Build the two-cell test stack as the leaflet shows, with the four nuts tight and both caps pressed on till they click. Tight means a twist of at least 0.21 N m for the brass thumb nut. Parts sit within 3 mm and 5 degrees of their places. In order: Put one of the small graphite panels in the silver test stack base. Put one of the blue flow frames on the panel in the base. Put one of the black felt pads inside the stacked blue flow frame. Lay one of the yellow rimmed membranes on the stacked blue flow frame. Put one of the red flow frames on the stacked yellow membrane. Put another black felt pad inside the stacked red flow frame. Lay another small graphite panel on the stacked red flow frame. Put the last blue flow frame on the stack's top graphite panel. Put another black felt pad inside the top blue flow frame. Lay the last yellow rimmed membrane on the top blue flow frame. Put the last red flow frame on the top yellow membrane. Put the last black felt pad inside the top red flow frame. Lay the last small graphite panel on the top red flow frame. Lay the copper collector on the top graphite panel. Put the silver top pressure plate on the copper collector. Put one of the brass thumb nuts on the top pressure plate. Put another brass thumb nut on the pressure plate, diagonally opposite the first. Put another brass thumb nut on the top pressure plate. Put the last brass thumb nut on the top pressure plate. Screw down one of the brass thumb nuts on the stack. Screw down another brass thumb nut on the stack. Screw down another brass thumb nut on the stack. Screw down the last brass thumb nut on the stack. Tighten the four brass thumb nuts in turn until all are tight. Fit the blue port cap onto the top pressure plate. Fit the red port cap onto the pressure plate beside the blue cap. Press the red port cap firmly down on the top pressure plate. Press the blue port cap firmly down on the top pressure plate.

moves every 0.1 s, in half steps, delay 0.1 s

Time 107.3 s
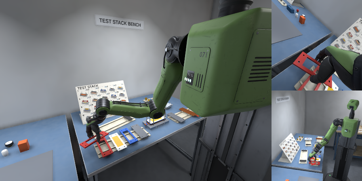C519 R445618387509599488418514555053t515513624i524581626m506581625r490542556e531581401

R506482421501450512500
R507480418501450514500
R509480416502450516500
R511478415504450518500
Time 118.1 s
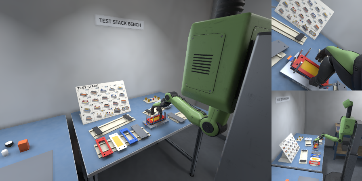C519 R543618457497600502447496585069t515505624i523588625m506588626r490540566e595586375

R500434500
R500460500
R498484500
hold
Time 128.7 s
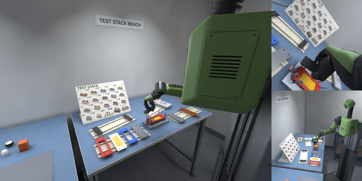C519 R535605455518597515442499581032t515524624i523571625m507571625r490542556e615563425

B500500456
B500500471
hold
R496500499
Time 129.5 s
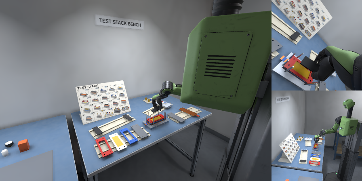C519 R546605457519597513449499586032t515524624i523571625m507571625r490542556e623563420

R500526500
R502542500496496501500
R502550500494496501500
R502550501494498501500
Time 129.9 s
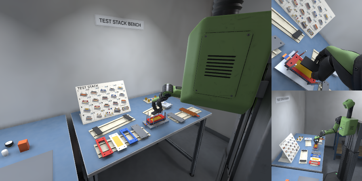C519 R546614457519598510447501585032t515524624i523571625m507571625r490542556e623565417

R500544502494500501500
R498532500
R498518500
R500512500498500500500
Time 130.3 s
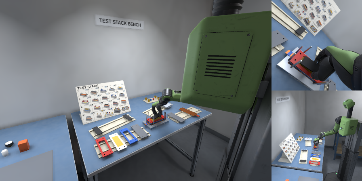C519 R546621457518598507447504585032t515524624i523571625m507571625r490542556e622567414

R500512500
R498510500
R498508500
R497506503
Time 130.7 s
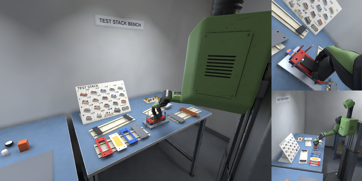C519 R546623457518598506447504584032t515524624i523571625m507571625r490542556e622568413

R495502505
R494500501
R496502499
R498502499500500500500
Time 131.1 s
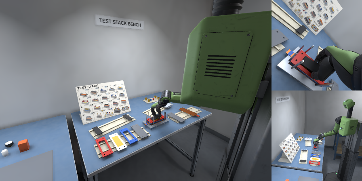C519 R545624458518598506447504584032t515524624i523571625m507571625r490542556e621569413

R500500498
hold
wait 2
Rt500507499i500496500m499496499r500501500
Rt500502500i500499500m500499500
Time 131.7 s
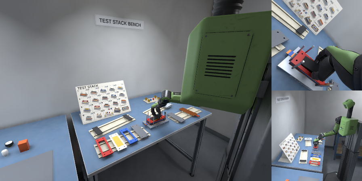C519 R545623458518598506447504584032t515524624i523571625m507570625r490542556e621569413

Rt500499500i500501500m500501500r500499500
R500502498t500498500i500502500m501502500r500499500
Rt500497500i500504500m500504500
Rt500496500i500505500m500505500
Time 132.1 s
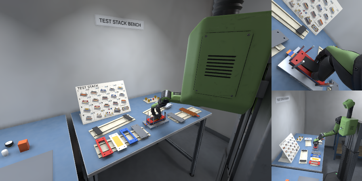C519 R545623458518598506447504584036t515521624i523572625m507572625r490542556e621569413

Rt500489500i500515500m500512500r500499504
Rt500486500i500521500m500514500r500499505
Rt500488500i501521499r500500507
Ri501506500r500499506
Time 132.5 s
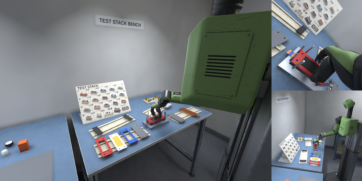C519 R545624458518598506447505584063t515510624i523589626m507585625r490541560e621569413

Ri500497500
Rr500499503
R500498500
R500490500i500499500
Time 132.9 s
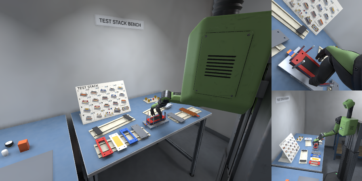C519 R545624458518598506447505584069t515505624i523590625m507588625r490540566e621569413

R503480497502500501500
R514470490504500509500
R527464485504500516500
R533464482500500518500
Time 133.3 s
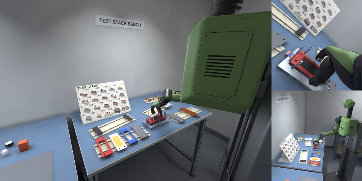C519 R546619457513599508447500585069t515505624i524589625m507588625r490540566e628562417

R530468481496500517500
R526470481495500514500
R523472484492500508500
R517480486493502504500
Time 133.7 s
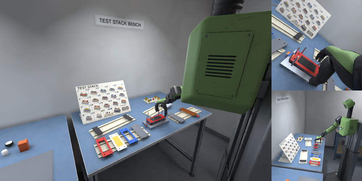C519 R552611453502600506447496585069t515505624i524589625m507588625r490540566e637541430

R514486489494504501500
R509492494
hold
hold
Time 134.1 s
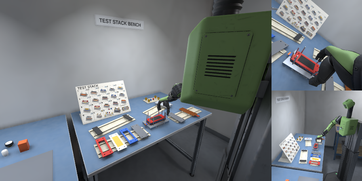C519 R555609451500600503448498586069t515505624i524589625m507588625r490540566e637534435

R501500506502510500500
R503498512502520501500
R505496519502534501500
R506494525502546501500
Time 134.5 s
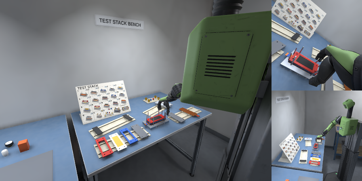C519 R555609453500600503457497590069t515505624i524589625m507588625r490540566e637539432

R504494528502552501500
R504494528502554501500
R504494528500552500500
R504492526500548500500
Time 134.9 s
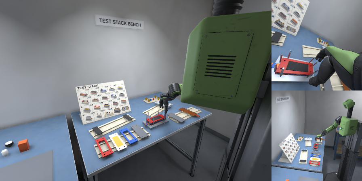C519 R556608458501600504495496600069t515505624i524589625m507588625r490540566e631554425

R502494518500538500500
R503496512500524500500
R501496506500512500500
hold
